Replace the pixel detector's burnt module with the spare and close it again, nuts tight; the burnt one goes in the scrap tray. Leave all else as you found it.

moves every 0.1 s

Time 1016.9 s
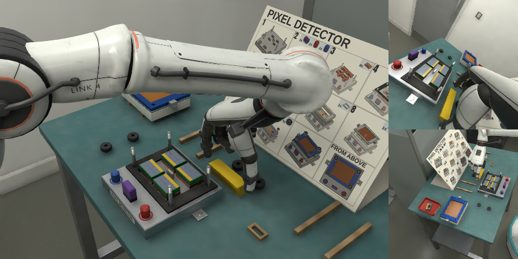C536 R515640412500600500441500581076t521500676i521633678m509562606r486557594l470555585e446554351

hold
hold
hold
hold
hold
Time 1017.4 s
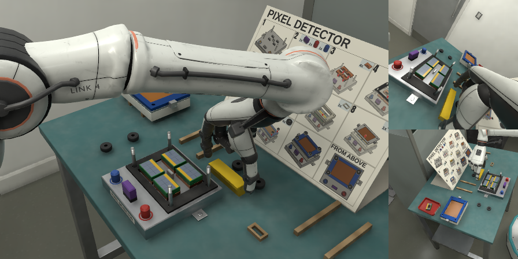C536 R515640412500600500441500581076t521500676i521633678m509562606r486557594l470555585e446555350

R499501499
R499503500
R500504500
R500504500500499499500
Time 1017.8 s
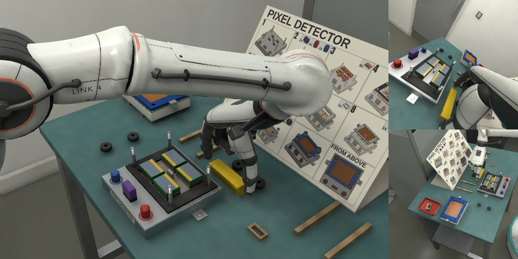C536 R515641412500600500441500581076t521500676i521633678m509562606r486557594l470555585e446555351

R499504499
R499504499
R499504499
hold
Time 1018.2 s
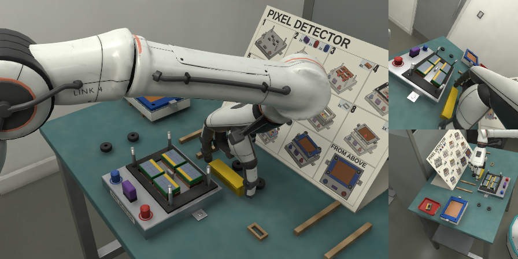C536 R515643412501600500441501580076t521500676i521633678m509562606r486557594l470555585e446555351

R499501500
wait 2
R499499499
Rt500506500i500496500
hold
Rt500506500i500496500
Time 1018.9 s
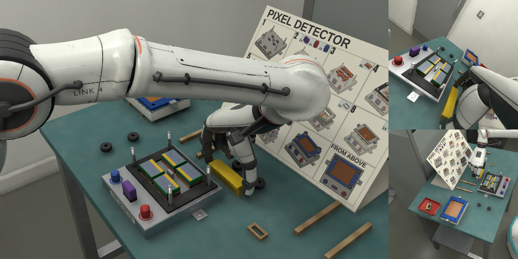C536 R515644412501600500441501580069t522505676i522629678m509562606r486557594l470555585e446555351

Rt500506500i500496500
Rt500505500i500496500
Rt500505500i500496500
Rt500505500i500496500
Rt500503500i500498500
Rt500512500i500488500m500500497r500500497l500501498
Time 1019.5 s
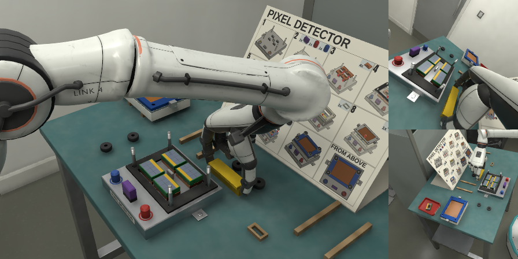C536 R515644412501600500441501580061t522511676i522625678m509562606r486557594l470555585e446555351

Rt501522499i501478499m500499495r500500496l501500496
Rt501526498i502474499r500500496l501501496
Rm500500495r500500496l501501496
Rt501528497i502473498m500500495r500500496l501501496
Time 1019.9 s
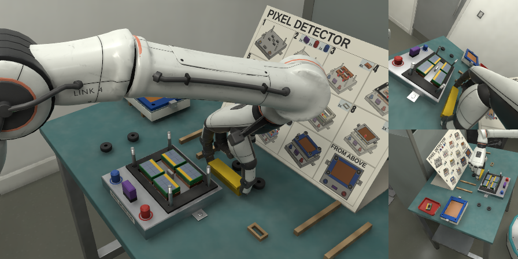C536 R515644412501600500441501580059t521512676i522623678m509561600r486557589l470556580e446555351

Rm500500496r500501496
Rm500500496r500501496l500501497
R499496500m500500496r500501496l500501497
R499491500m500500496r500501496l500501497
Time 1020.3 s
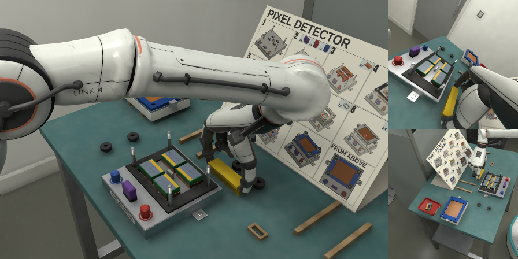C536 R515643412501600500441501580058t521513676i522624678m509561594r486558583l470558575e446555351

R500486500m500501496l500501497
R500483500r499502498
R500481500m500502498l499501499
R499478499
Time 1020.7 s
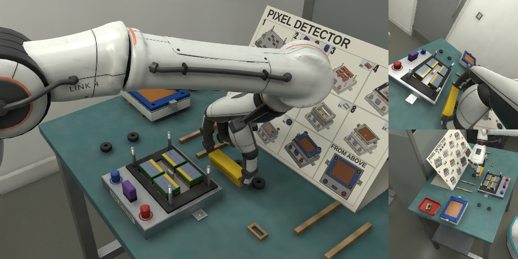C536 R515638412501600500441501580059t521513676i522624678m509563590r486559581l469559573e445554350

R499475499m500501499r500502499
R499473499
R497473499
R494474498
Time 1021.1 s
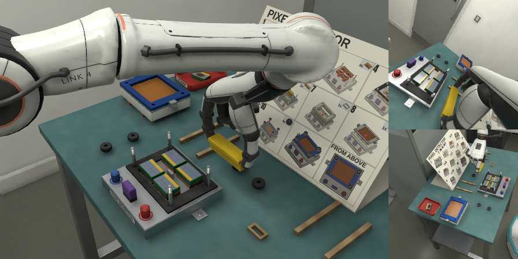C536 R515626412501600500441501580060t521513676i522624678m509564589r486561580l468559572e444553350

R488479497t502527497l501500500
R478487497
R470494497
R467497497
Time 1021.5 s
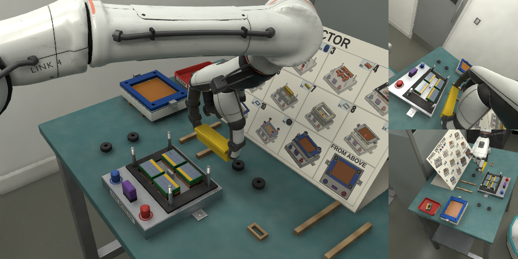C536 R507620411501600500441501580060t521513676i522624678m509564589r486561580l469559572e436548347

R468498497
R469499497
R471499497501500501500
R473500497
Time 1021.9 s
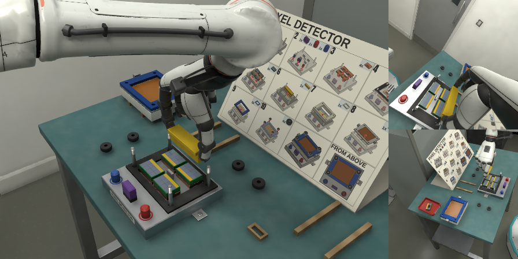C536 R495620410501600500441501580060t521513676i522624678m509564589r486561580l469559572e424544343

R476505497
R482512498
R490517499
R496518499
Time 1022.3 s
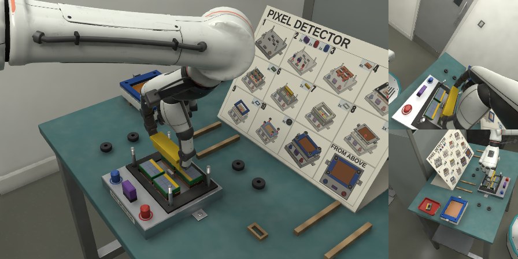C536 R485624409501600500441500580060t521513676i522624678m509564589r486561580l469559572e418542341

R499515498
R500511498
R500507499
R500503499
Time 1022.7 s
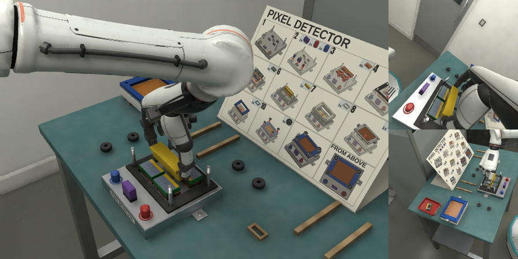C536 R485630409500600500441500580060t521513676i522624678m509564589r486561580l469559572e419542341

hold
hold
hold
R499501499
R499504499
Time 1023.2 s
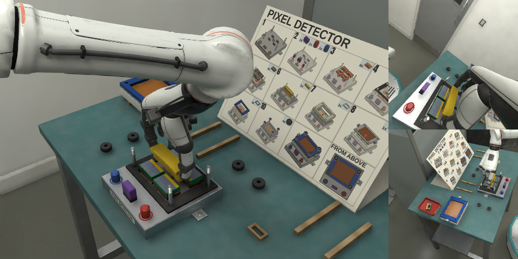C536 R485631409500600501441500580060t521513676i522624678m509564589r486561580l469559572e419542341

R500505500
R500505500
R499504499
R499503499
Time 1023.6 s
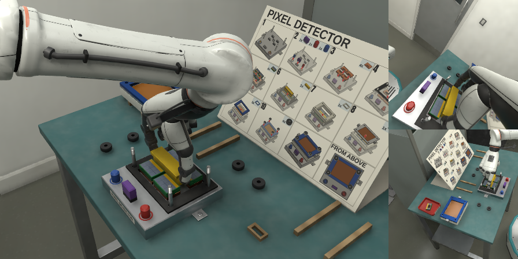C536 R485633409500600501441500580060t521513676i522623678m509564589r486561580l469559572e420542341

R500502499
R500499499
hold
R499499500
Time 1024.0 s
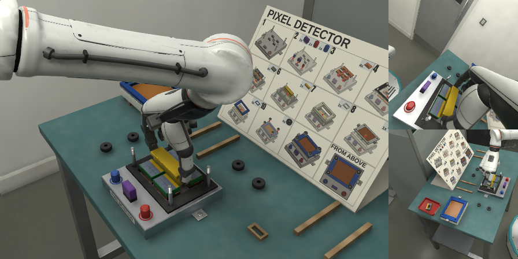C536 R485633409500600501441500580060t521513676i522623678m509564589r486561580l469559572e420542341

hold
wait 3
R501499499t503527498
hold
R502500499
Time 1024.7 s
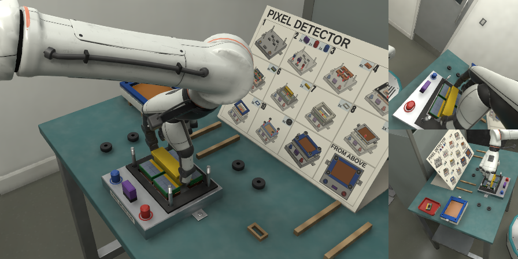C536 R486633409500600501441500580060t522512676i522623678m509564589r486561580l469559572e420542342

hold
hold
hold
R500499499
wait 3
R500500499
R500501499
R500502499t500527497
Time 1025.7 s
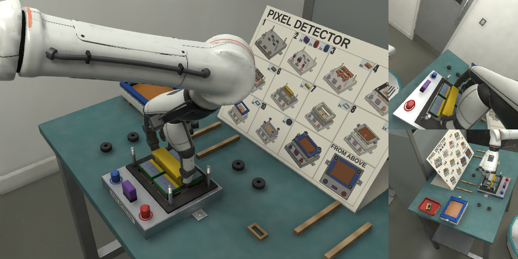C536 R486633409500600501441500580060t523513677i522623678m509564589r486561580l469559572e420543342

hold
R500503499
R500504499
R500504499
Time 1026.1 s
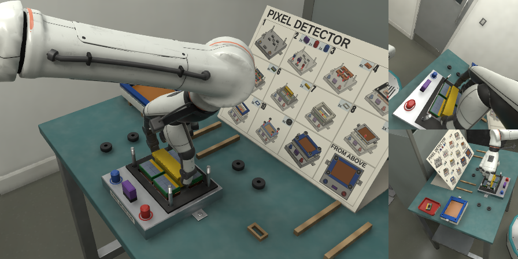C536 R486634409500600501441500580059t522513676i522624678m509564589r486561580l469559572e421543342

R500502499
R499502499
R499502499
R500501499
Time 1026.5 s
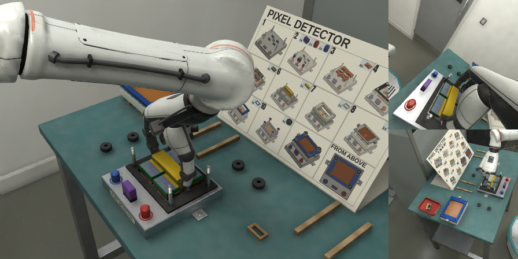C536 R486635409500600501441500580059t522513676i522624678m509564589r486561580l469559572e421543342

R500501499
R500502500
R500502500
R500501499
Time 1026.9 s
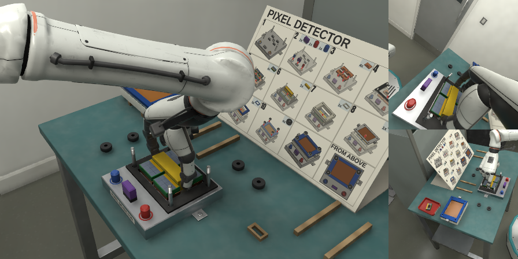C536 R486636409500600500441500580059t522513676i522624678m509564589r486561580l469559572e421543342

R500501499
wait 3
R500501499
hold
R500501499
